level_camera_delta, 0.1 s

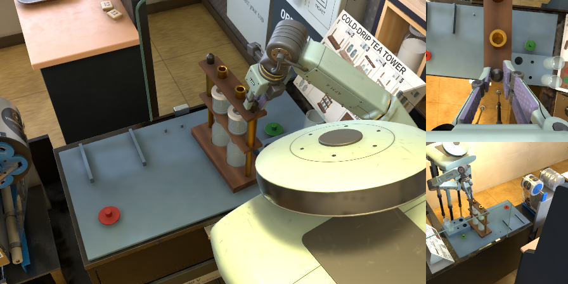R 101 784 844, -18 93 32, 88 1 48, 21. Base. Camera 1111, 0 74 67, 100 0 0

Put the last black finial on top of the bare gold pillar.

R500506500500500500492 B500500500
